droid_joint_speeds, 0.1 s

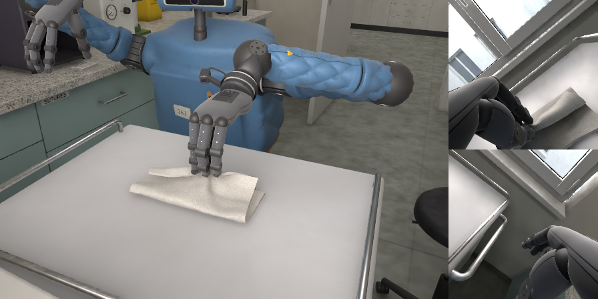R joints 143 30 -81 100 90 -99 70, 555 -100 1066, 0 0 -100, 100 0 0, 96, tips 17 -13 122, 29 106 124, 6 107 125, -18 107 121. L joints 132 63 -94 118 55 -69 64, 655 290 965, 39 2 -92, -92 -4 -39, 0, tips 16 -34 124, 24 -52 125, 6 -50 125, -13 -48 121. Torso joints 135. Camera 1128 570 1282, -79 -40 -46, -46 89 2

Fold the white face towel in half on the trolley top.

[0.00, 0.00, 0.00, 0.00, 0.00, 0.00, 0.00, 0.00, 0.000, 0.000, 0.000, 0.000, 0.000, 0.000, 0.000, 0.000, 0.000, 0.000, 0.000, 0.000, -0.09, 0.10, -0.02, 0.21, -0.14, -0.01, 0.14, 1.00, 0.000, 0.000, 0.000, 0.000, 0.000, 0.000, 0.000, 0.000, 0.000, 0.000, 0.000, 0.000, 0.000]
